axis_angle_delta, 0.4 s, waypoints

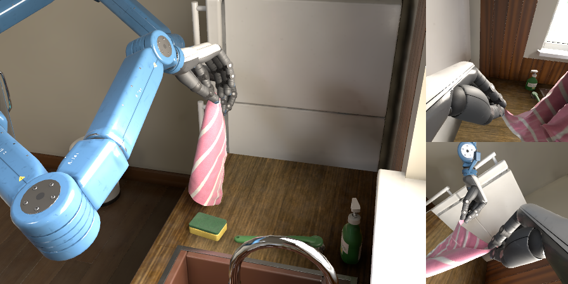R 660 -347 405, 48 -8 -87, 67 67 31, 0, tips 18 59 177, 31 73 179, 5 72 178, -18 70 173, -39 73 155. L 768 -177 260, -18 -67 -72, -90 41 -15, 0, tips 19 -60 177, 31 -73 179, 5 -72 178, -18 -70 173, -39 -73 155. Camera 105 -1440 1001, 38 77 -52, 88 -47 -4

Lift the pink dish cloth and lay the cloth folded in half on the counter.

right position: 0.3 -1.0 -2.3; rotation: 0.58 -0.80 -0.12 4.4; thumb: 0.4 1.7 -0.6; index: -0.2 -1.2 -0.4; middle: 0.0 -0.3 -0.1; little: 0.0 0.0 0.0
left position: 4.1 0.2 3.2; rotation: 0.77 -0.60 -0.22 22.4; gripper: 0.1; thumb: 0.3 -1.7 -0.6; index: -0.2 1.2 -0.4; middle: 0.1 0.4 -0.2; ring: 0.0 -0.1 0.0; little: 0.0 0.0 0.0
